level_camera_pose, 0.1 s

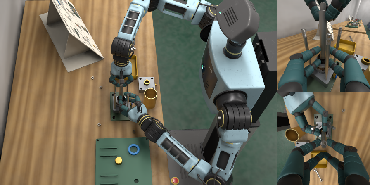R -14 1262 863, 0 100 0, -100 0 -6, 9, tips 19 -12 130, 19 13 130, -19 4 130, -19 -5 130. L 2 1352 829, -58 17 80, 81 0 59, 13, tips 18 15 131, 19 -15 131, -19 -15 131, -19 15 131. Base. Camera 1447, 4 84 54, 100 -5 0
R497815466500600500400500494009t500500500i500500500m500500500r500500500 L500838457442517580581500559013t500500500i500500500m500500500r500500500 B500500500

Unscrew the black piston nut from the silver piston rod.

R497815465500600500400500494000t500526485i500462473m500466472r500535472 L499838458446517582583500555013
